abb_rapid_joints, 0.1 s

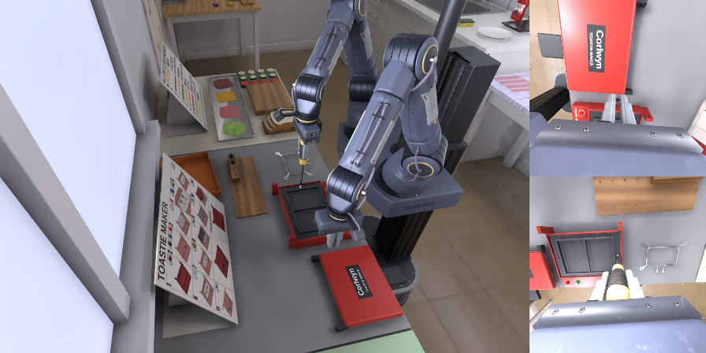R joints -45 36 -2 94 -15 64 49, 380 58 1021, 1 1 -100, 4 -100 -1, 29. L joints -34 31 -70 112 17 47 49, 378 357 942, 0 0 -100, 100 0 0, 8. Torso joints 524. Base. Camera 662 840 1691, -14 -71 -69, -98 20 -1
T_ROB_R: MoveAbsJ [-45.1,36.0,-2.3,94.5,-14.9,63.6,48.8], vmax, fine, tool0;
T_ROB_R: g_MoveTo 29.3;
T_ROB_L: MoveAbsJ [-34.3,31.3,-70.5,112.0,16.6,46.7,49.1], vmax, fine, tool0;
T_ROB_L: g_MoveTo 8.2;
Set_torso [524.3];
Set_base [0.0,0.0,0.0];

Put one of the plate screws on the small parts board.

T_ROB_R: MoveAbsJ [-49.5,36.0,-7.8,94.8,-12.1,62.9,69.2], vmax, fine, tool0;
T_ROB_R: g_MoveTo 0.3;
T_ROB_L: g_MoveTo 5.6;
Set_base [-0.1,-0.1,0.0];
